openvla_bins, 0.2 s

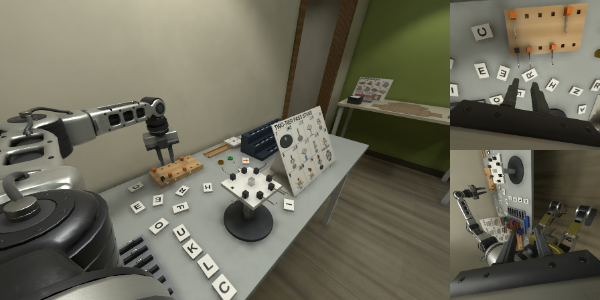R 268 121 74, -59 43 69, 59 81 0, 36. L -218 41 676, 6 85 52, 90 -26 33, 26. Base. Head 48 29. Camera 1273, 0 -87 -49

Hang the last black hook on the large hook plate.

128 128 128 128 128 128 83 106 145 155 121 94 115 60 128 128 128 128 128
